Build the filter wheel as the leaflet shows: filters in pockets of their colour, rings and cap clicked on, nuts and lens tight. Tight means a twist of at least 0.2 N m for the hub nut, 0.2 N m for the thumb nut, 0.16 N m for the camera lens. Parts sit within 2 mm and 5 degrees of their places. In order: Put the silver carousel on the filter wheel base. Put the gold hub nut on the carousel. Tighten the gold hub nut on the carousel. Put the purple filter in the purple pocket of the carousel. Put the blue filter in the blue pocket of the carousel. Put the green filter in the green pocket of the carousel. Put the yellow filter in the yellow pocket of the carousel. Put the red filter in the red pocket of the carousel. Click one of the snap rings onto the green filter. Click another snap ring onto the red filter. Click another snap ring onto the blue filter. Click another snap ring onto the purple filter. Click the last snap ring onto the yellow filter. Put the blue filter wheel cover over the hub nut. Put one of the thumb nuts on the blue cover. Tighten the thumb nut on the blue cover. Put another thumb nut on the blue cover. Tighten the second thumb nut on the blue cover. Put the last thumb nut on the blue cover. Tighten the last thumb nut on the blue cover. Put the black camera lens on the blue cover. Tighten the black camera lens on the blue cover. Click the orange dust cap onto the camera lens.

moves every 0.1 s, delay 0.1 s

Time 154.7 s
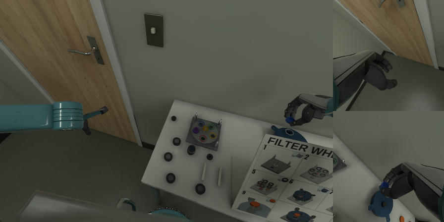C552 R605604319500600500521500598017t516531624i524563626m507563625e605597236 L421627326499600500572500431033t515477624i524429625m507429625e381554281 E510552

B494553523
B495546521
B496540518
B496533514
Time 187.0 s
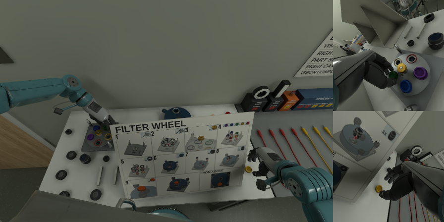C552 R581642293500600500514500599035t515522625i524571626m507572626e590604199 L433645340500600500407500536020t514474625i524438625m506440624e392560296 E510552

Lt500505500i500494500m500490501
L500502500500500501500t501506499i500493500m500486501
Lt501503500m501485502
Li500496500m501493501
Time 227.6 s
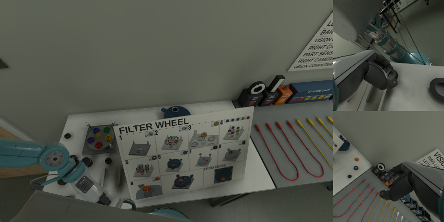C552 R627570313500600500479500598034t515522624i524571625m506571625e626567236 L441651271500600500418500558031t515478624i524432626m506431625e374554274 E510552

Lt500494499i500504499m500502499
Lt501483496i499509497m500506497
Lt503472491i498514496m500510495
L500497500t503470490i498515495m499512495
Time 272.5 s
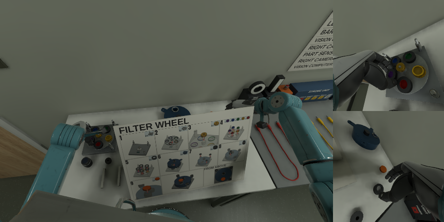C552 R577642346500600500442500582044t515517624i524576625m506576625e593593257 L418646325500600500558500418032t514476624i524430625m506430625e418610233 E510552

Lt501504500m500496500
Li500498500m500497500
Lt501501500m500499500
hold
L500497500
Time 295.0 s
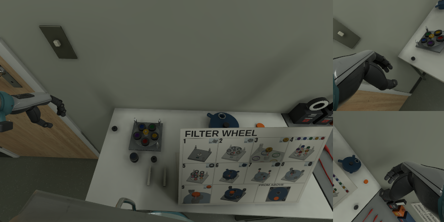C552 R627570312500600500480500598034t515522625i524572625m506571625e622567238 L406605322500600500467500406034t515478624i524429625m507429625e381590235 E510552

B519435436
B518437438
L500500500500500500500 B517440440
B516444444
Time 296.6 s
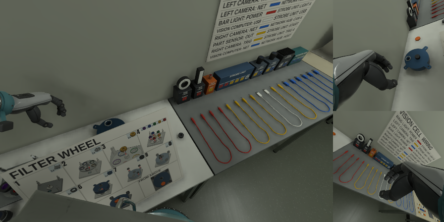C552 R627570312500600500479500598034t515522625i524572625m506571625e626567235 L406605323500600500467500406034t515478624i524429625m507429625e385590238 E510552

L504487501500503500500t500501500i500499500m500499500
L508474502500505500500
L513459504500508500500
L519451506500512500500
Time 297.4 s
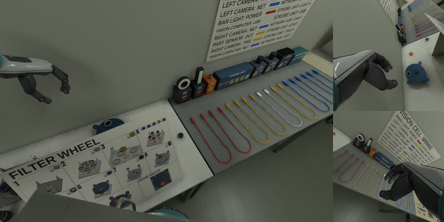C552 R627570312500600500480500598034t515522625i524572625m506571625e626567235 L422578327499600500440500420036t515479624i524428625m507428625e375573258 E510552

L546492513500522499500e503474536
L546495512500523499500e517496542
L545503507500524498500
L540517499500523499500
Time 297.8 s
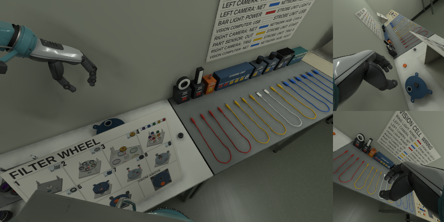C552 R627570312500600500480500598034t515522625i524572625m506571625e626567235 L441575332499600500417499444036t515479624i524428625m507428625e376562274 E510552

L527533494501518499500
L510549496501511499500
L496559500500507499500
L489562502500507500500
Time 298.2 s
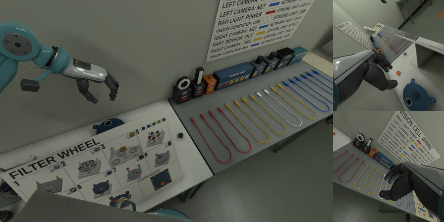C552 R626570312500600500479500598034t515522625i524572625m506571625e626567235 L450591331500600500406500465036t515479624i524428625m507428625e382570278 E510552

L487561503500507500500
L486561503500508500500
L486557503501507500500
L489549502501506501500
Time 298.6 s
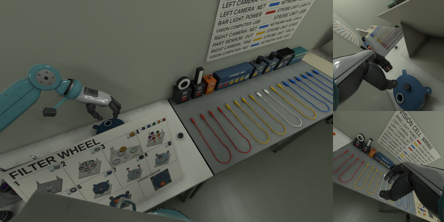C552 R626570312500600500479500598034t515522625i524572625m506571625e626567235 L444618332501600499403500475036t515479624i524428625m507428625e382577270 E510552

L492538501500504501500
L496525501500503500500
L498513500
L500505500
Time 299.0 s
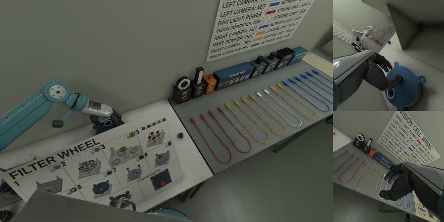C552 R626570312500600500479500598034t515522625i524572625m506571625e626567235 L441632332500600500402500481036t515479624i524428625m507428625e385582268 E510552

hold
hold
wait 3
L499500500
hold
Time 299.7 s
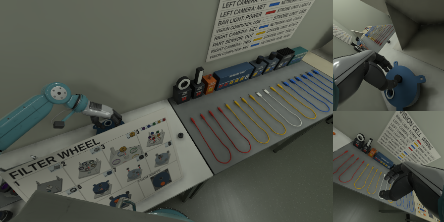C552 R627570312500600500479500598034t515522625i524572625m506571625e626567235 L441633333500600500402500481036t515479624i524428625m507428625e385583268 E510552

L499500500
hold
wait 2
Le496494502
Le492487505
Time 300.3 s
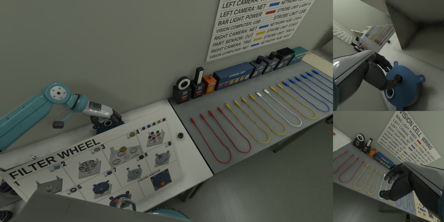C552 R626570312500600500479500598034t515522625i524572625m506571625e626567235 L441633332500600500402500481036t515479624i524428625m507428625e385583268 E510552

Le490483506
Le492485505
hold
hold
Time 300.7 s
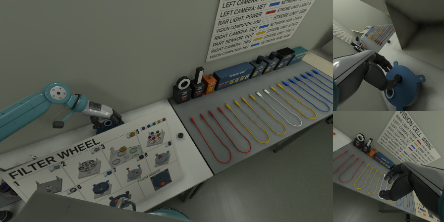C552 R626570312500600500479500598034t515522625i524572625m506571625e626567235 L441633333500600500402500481036t515479624i524428625m507428625e381576270 E510552

hold
L500504500
L499509500
L499514500
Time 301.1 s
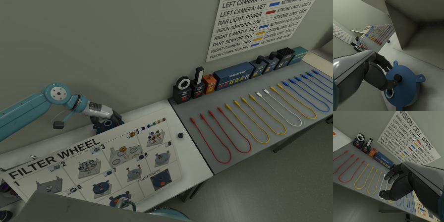C552 R627570312500600500480500598034t515522625i524572625m506571625e626567235 L441634333500600500402500481036t515479624i524428625m507428625e381576270 E510552

L499516500
L500515500
L500513500
L500509500
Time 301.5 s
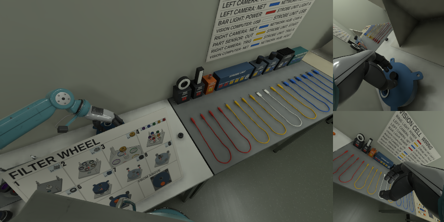C552 R626570312500600500479500598034t515522625i524572625m506571625e626567235 L441640333500600500402500481036t515479624i524428625m507428625e383579270 E510552

L500506500
hold
hold
hold
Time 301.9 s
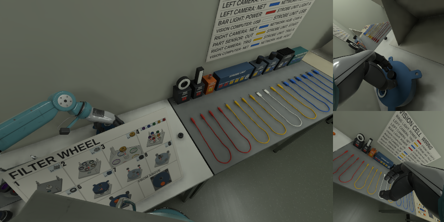C552 R626570312500600500479500598034t515522625i524572625m506571625e626567235 L441642333500600500402500481036t515479624i524428625m507428625e384580270 E510552

Lt500495500i500505500m500505500
hold
Li500505500m500505500
Lt500496500i500505500m500505500
Lt500497500i500505500m500505500
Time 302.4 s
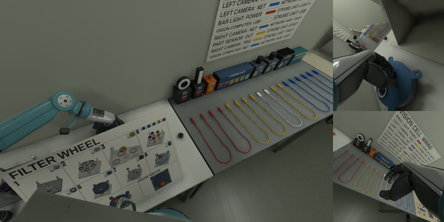C552 R626570312500600500479500598034t515522625i524572625m506571625e626567235 L441642333500600500402500481026t515474624i524433625m507433625e384580270 E510552

Lt500497500i500505500m500505500
Lt500501500i500506500m500505500
Lt501494499i500504499m500503499
Lt502482495i499508497m499507497
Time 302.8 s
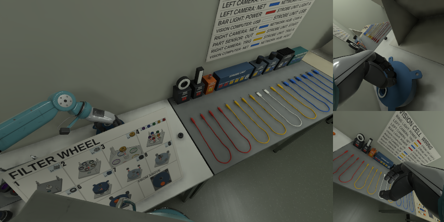C552 R626570312500600500479500598034t515522625i524572625m506571625e626567235 L441642333500600500402500481021t515474624i524437626m507437626e384580270 E510552

Lt503469489i498512495m499511494
L500496500500499500500t503468487i497514494m499513493
L500488500500498500500t503468487i497516494m499515493
L498477500500493500500
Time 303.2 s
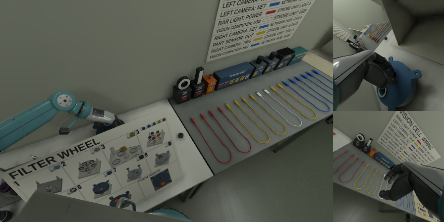C552 R626570312500600500479500598034t515522625i524572625m506571625e626567235 L441641332500600500402500480017t515470624i524438625m506438625e384580269 E510552

L497468499500484500500t503470488
L495465499500476500500
L494467499500469501500
L492472498500466500500
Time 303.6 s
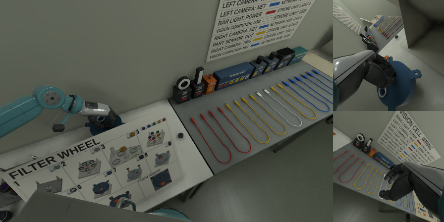C552 R627570312500600500479500598034t515522625i524572625m506571625e626567235 L439628332500600500411499455017t515470624i524438625m505438625e377572266 E510552

L489477497500465499500
L486483496500464499500
L483488496500464500500
L480493496500464500500e495495487
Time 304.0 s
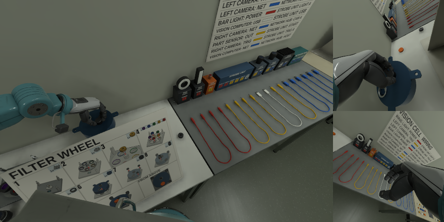C552 R627570312500600500479500598034t515522625i524572625m506571625e626567235 L434620331500600500445500416017t515470624i524438625m505438625e370560261 E510552

L478496495500463500500e499507485
L475499494500463500500e502515484
L473501493500464500500e504519485
L472503491500464500500e505521486
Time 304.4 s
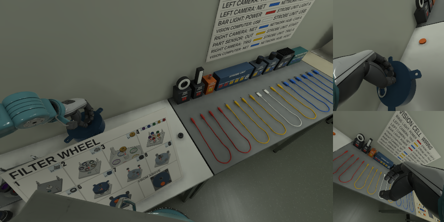C552 R627570312500600500479500598034t515522625i524572625m506571625e626567235 L424619329500600500495500400017t515470624i524438625m505438625e369562255 E510552

L471503489500464501500e507521488
L470503486499464501500e508520488
L469504483499464500500e508518488
L468505480499465500500e507516487
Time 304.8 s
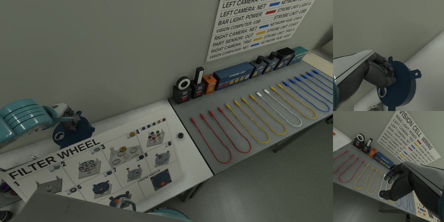C552 R627570312500600500479500598034t515522625i524572625m506571625e626567235 L411620324501600501546500411017t515470624i524438625m505438625e372570248 E510552

L467505476499465501500e507515485
L465503472499466501500e507513481
L463502469499467501500e507511478
L461500467499468500500e507509475
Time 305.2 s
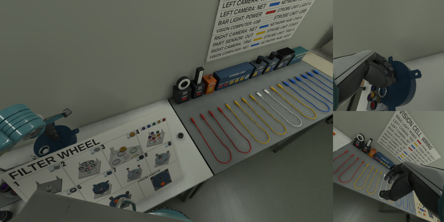C552 R626570312500600500479500598034t515522625i524572625m506571625e626567235 L397621314500600501583501445017t515470624i524438625m505438625e374576241 E510552

L457497467499469500500
L454493466498472500500
L452489465498475500500
L455489466499479500500
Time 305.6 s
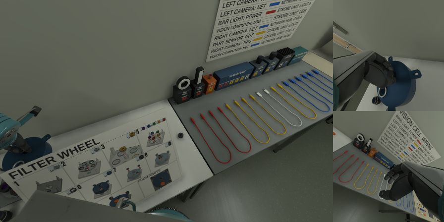C552 R627570312500600500479500598034t515522625i524572625m506571625e626567235 L378618300500600501599500485017t515470624i524438625m505438625e377579229 E510552

L462492470499484500500e506498477
L474499478499490500500e504497483
L487507488
L496510495
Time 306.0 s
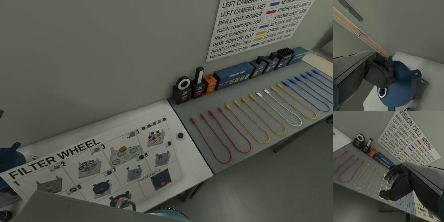C552 R627570312500600500479500598034t515522625i524572625m506571625e626567235 L363616290500600501600500505017t515470624i524438625m505438625e380578219 E510552

L500506498499500500500
L501501499
hold
hold
hold
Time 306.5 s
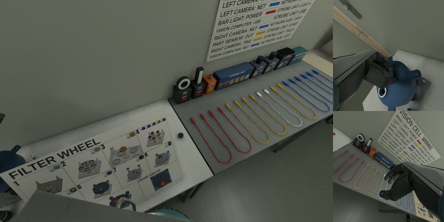C552 R626570312500600500479500598034t515522625i524572625m506571625e626567235 L363618289500600500600500505017t515470624i524438625m505438625e381579218 E510552

L500505501498500500500
L500511501497499499500
L500518501497499499500
L500522500
